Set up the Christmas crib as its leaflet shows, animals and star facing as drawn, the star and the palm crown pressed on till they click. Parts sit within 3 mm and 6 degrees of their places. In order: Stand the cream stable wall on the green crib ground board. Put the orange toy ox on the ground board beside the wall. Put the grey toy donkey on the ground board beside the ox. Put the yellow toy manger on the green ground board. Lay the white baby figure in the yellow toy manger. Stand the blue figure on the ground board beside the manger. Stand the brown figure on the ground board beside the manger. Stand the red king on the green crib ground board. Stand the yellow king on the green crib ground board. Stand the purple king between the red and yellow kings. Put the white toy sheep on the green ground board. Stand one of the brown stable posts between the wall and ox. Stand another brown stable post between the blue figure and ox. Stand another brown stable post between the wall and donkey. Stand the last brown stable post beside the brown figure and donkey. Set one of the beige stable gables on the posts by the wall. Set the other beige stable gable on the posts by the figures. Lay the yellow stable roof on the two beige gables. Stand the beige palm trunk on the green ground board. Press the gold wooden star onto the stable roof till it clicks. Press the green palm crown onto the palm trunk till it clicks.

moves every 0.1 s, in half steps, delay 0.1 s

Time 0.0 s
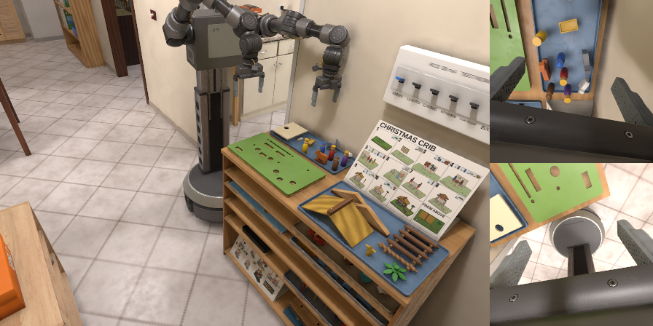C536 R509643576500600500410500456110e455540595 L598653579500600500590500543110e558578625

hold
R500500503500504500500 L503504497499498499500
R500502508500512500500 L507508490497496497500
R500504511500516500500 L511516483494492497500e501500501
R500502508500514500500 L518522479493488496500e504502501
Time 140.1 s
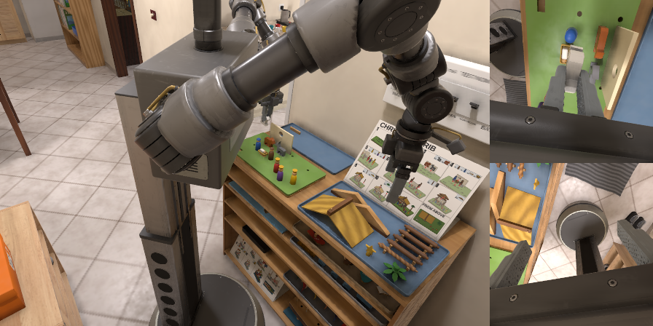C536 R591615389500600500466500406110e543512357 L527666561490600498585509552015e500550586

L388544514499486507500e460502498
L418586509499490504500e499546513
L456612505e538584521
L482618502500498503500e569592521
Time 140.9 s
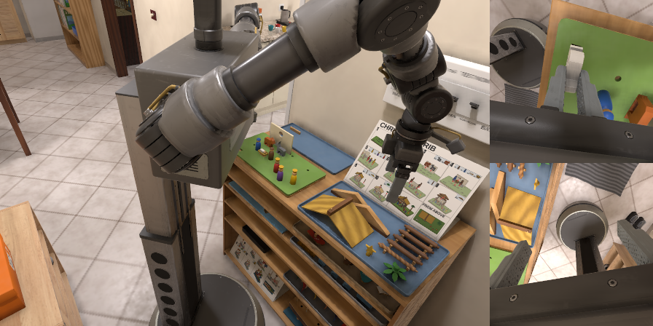C536 R591615390500600500466500406110e543512357 L502695564485599495578515561015e507566588

L499514496
L499504499
hold
hold
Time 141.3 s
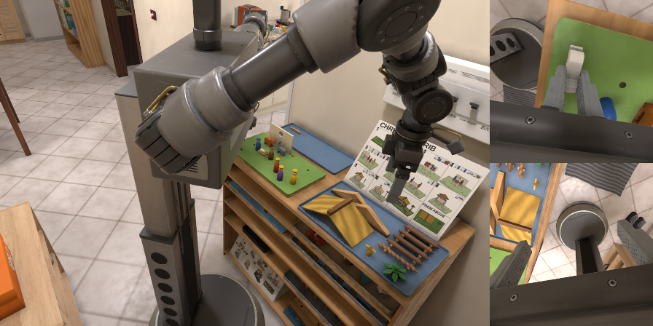C536 R590615389500600500466500406110e543512357 L502699564485599495578514561015e513570587

hold
L501504499
L500508497503502500500
L500512497
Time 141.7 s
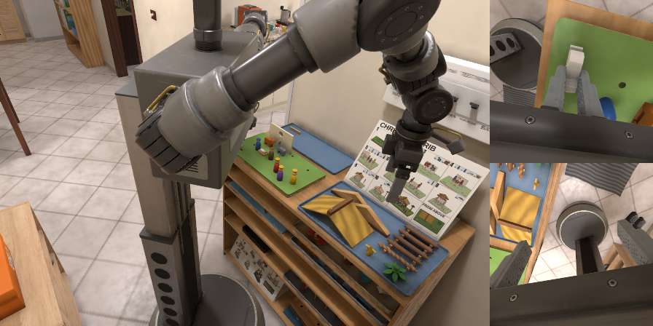C536 R591615389500600500466500406110e543512357 L502700564485599495578514561015e514571587

L500512497e520516497
L500510497e520510500
L499504496e514506500
L500500494499500499500e506504500
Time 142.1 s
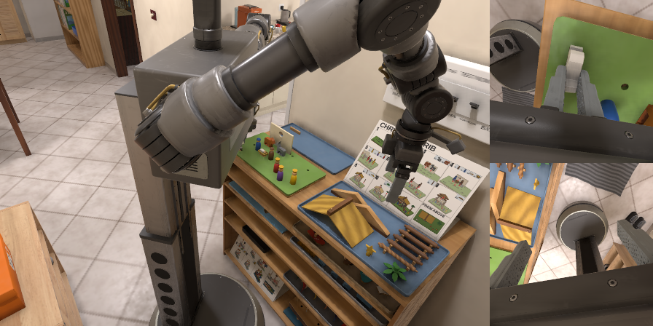C536 R591615389500600500466500406110e543512357 L502702563485599497579514560015e517573587

L500498494497500497500e501498501
L500500497493498496500e500500500
L500502500491498494500
L501502504
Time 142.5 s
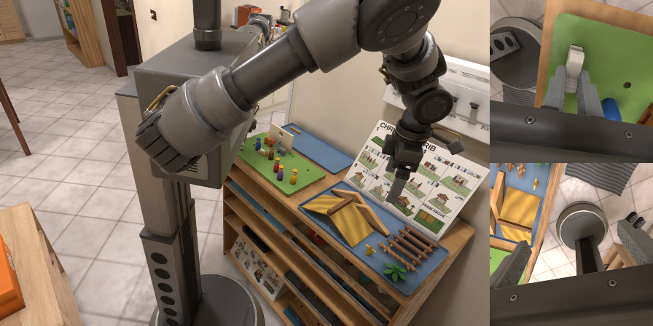C536 R590615389500600500466500406110e543512357 L502702562487599495579514560015e518573587

hold
L501500504
Re499500499 L500502503501500499500e510504498
L500506500506500494500
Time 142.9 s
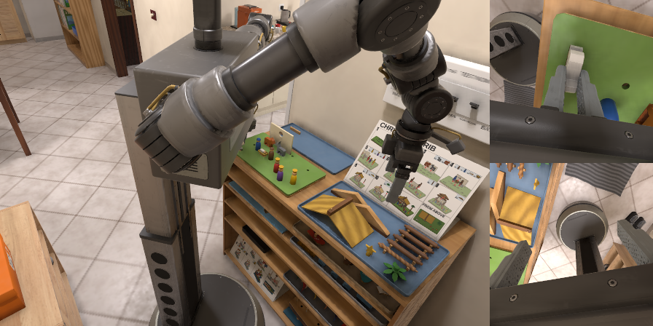C536 R591615389500600500466500406110e543512357 L502702563488599492579514560015e518573587

L497510497508500489500
L496514496511500486500
L496518496510500484500
L494518497
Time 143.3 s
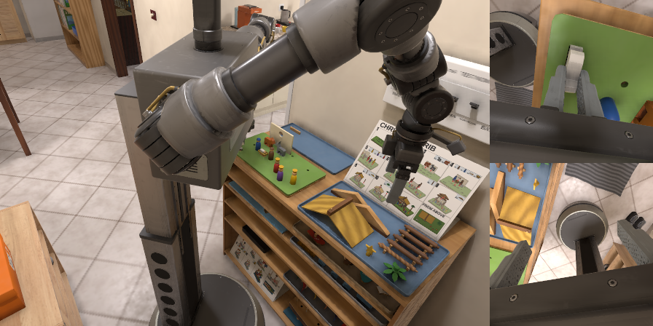C536 R590615389500600500466500406110e543512357 L502703563495600498580505560015e520575586

hold
hold
L496508504500500500500
hold
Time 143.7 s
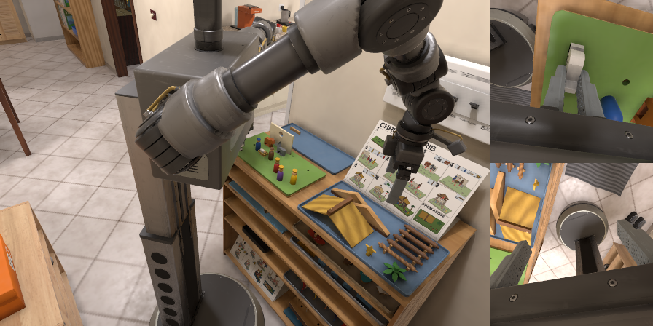C536 R591615389500600500466500406110e543513357 L502704562499600501580500560015e521578586

hold
hold
L494506506499500501514
L494506506499500501508
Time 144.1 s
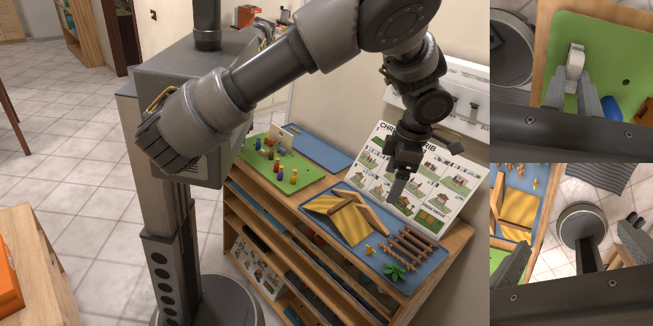C536 R591615389500600500466500406110e543512357 L502704562500600501580500560015e521578586

hold
hold
hold
L500498497
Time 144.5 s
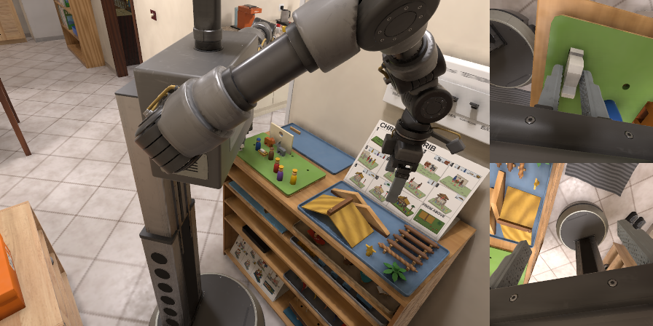C536 R590615390500600500466500406110e543512357 L501705563499600500580500560023e521579586

hold
hold
hold
hold
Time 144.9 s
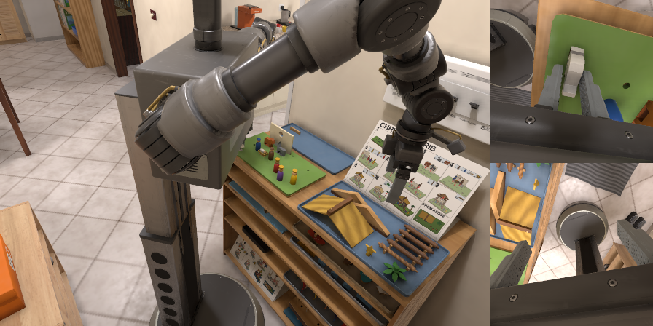C536 R591615389500600500466500406110e543512357 L501705562499600500580500560023e521579586

L499490499
L500476497
L501452499
L501436499e480430503
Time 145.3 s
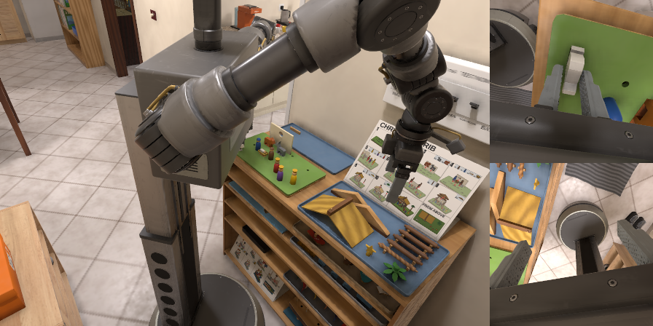C536 R591615389500600500466500406110e543512357 L501703562499600500580500560023e520577586

L500432500
L500440500
L501458499
L500470500
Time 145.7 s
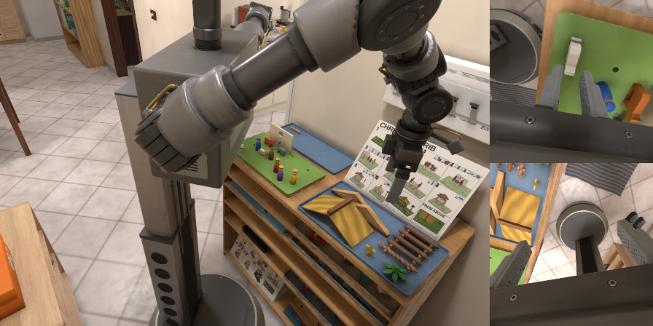C536 R590615389500600500466500406110e543512357 L502690562499600501580500560023e516563587

L500486500
hold
hold
hold
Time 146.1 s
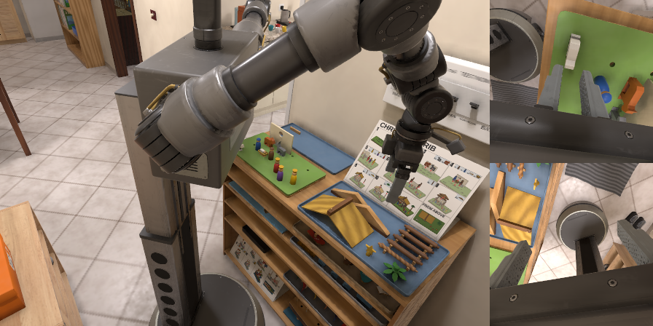C536 R591615389500600500466500406110e543512357 L502686562499600500580500560023e514559586

B500500502
B500500507
B500500515
B500500524
B500500531
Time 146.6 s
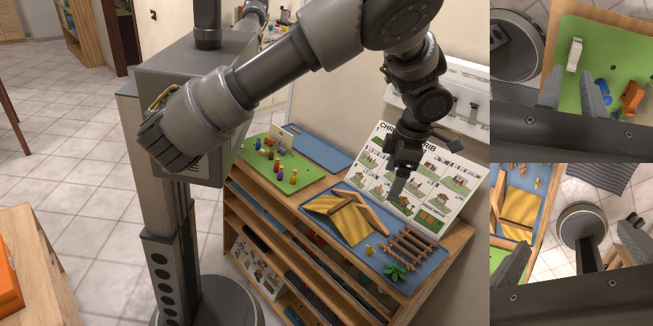C536 R591615391500600500468500405110e544512358 L499686563499600500579500562023e511559587

R499500504 B500500539
L497500500 B500500546
L497500500 B500500554
B500500560
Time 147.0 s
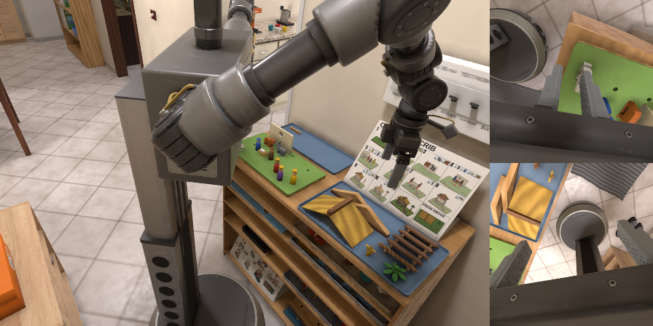C536 R595615405500600500478500403110e552512367 L486686565499600500572500570023e495559591

B500500565
L497500500500498500500 B500500571
R500498503 B500500575
B500500581
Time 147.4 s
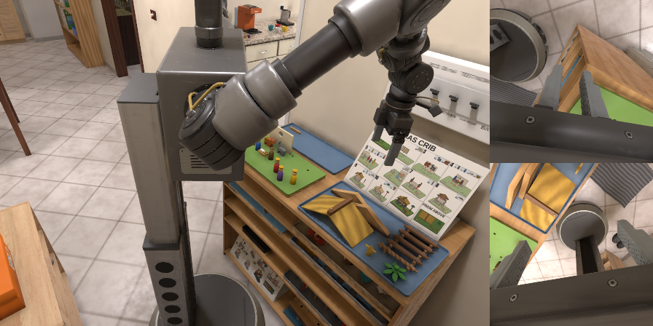C536 R598615428500600500496500400110e563512383 L461686566499600500558501582023e466559593

B500500582
B500500585
B500500588
B500500589
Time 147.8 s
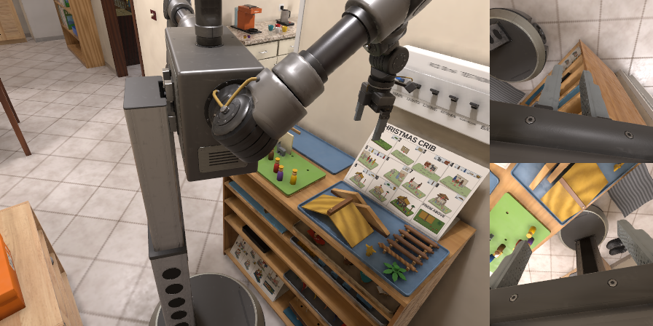C536 R596615459500600500519500402110e572512407 L430686561499600500536501593023e429559588

B500500589
B499500588
B499500588
B500500585
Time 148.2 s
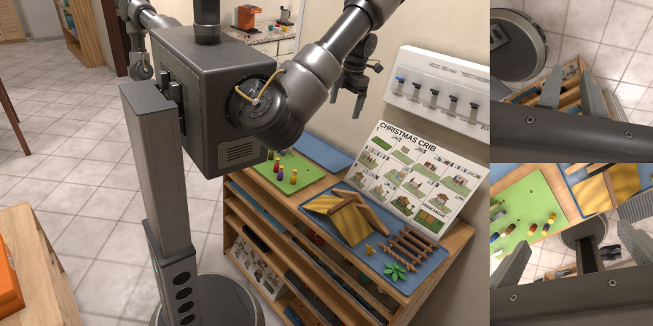C536 R586615491500600500543500410110e576512434 L400686547499600499512501599023e392559573

R500500497 B500500584
B500500580
B500500574
B500500569
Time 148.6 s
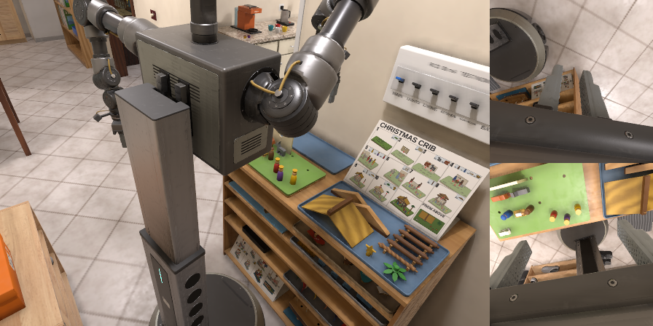C536 R569615517500600500563500423110e573512459 L375686527499600499488501599023e361559551

B500500565
B500500560
B500500552
L501500501 B500500545
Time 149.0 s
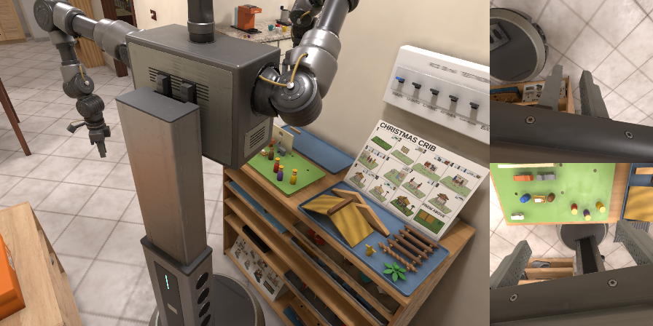C536 R552615534500600500577500436110e566512478 L359686508499600499470501595023e341559529

R503500497 B500500537
R504500499 B500500530
L503498500 B500500523
B500500514
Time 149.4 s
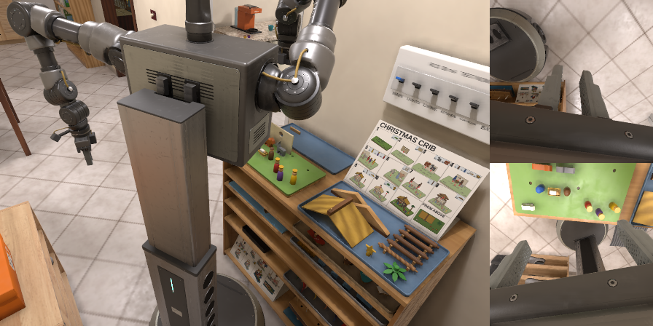C536 R541615542500600500583500445110e561512489 L352687496499600499459501591023e331559514

R503500497 L501498501501502501500
L501500501
L503500500500500500500
hold
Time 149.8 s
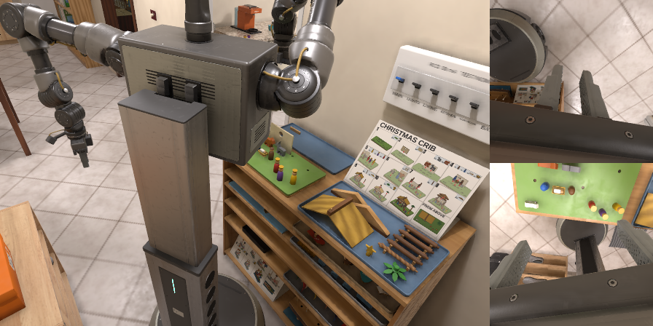C536 R538615544500600500585500447110e560512491 L350686493499600500457500590023e329559510

R500500500
hold
hold
R508504491499510499460
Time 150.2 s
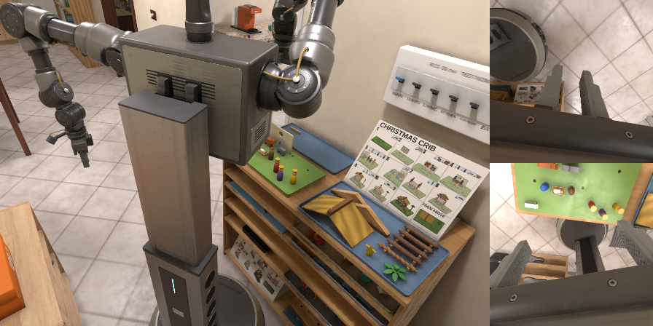C536 R538615544500600500585500447110e560512491 L351686493499600499457500590023e329559511

R521512481499522496460
R536524466499542493460
R552534450497560489460e555524495
R563542436497576486460e585548496
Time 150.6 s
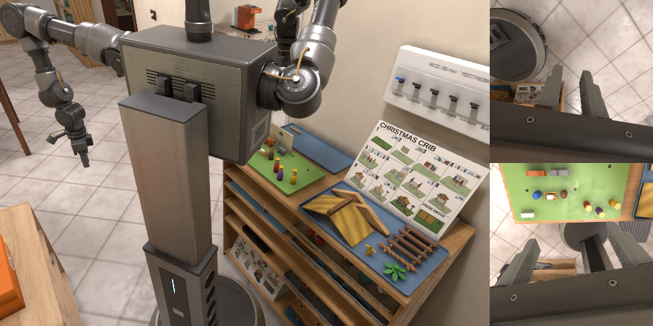C536 R543618540503600499572497431078e563513490 L350686493499600499457500590023e330559511

R571546424496588484460e596560493
R576546420497592483472e582552488
R576544417497592480500e575550484
R574544419498592479500e568550482
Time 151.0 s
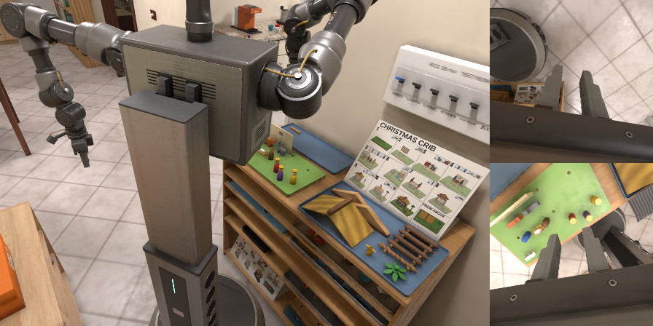C536 R556626527511599493527491404029e580523489 L351686493499600499457500590023e330559511

R573544423498592479500e558544481
R576546426500592477500
R576548429503592475500
R576548429504590473500
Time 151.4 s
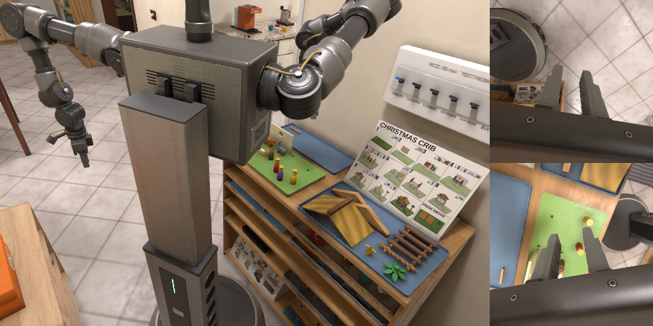C536 R573636510518597483455493411028e592532485 L350686493499600499457500590023e330559511

R576548426507590470500
R574550422507590467500e539538477
R573552420508588466500
R574550419511586463500
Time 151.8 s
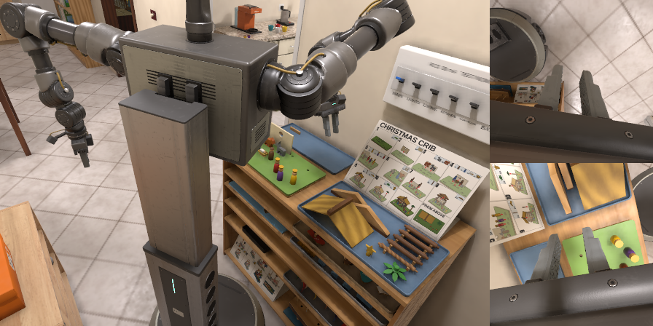C536 R589647495524593473411511456028e602540481 L351686493499600499457500590023e330559511

R576544420512584462500
R576540423512584459500
R574540424514584457500
R571540427515582456500e528540471
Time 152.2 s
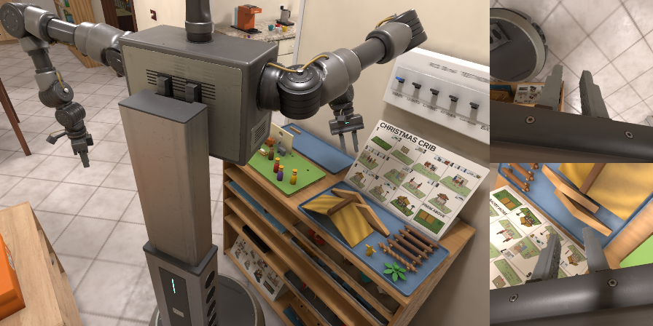C536 R605656480531589465408537514028e611550474 L351686493499600499457500590023e330559511

R570542426518580453500e527540470
R569546422519578452500
R567550417519576449500
R570556417522576446500e528568457
